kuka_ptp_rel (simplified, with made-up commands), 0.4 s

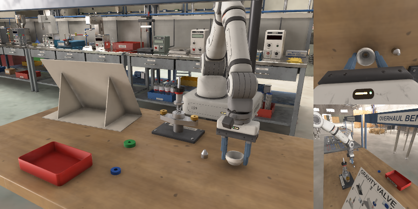R joints -27 42 94 0 44 26, 577 265 25, 0 0 -100, 2 -100 0, 53. Torso joints 505. Base. Camera 1275 421 420, -81 -50 -31, -52 85 -1

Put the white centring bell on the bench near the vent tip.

PTP_REL {A1 -0.01, A2 0.24, A3 -0.03, A4 0.00, A5 -0.20, A6 0.01}
GRIP(49.8)
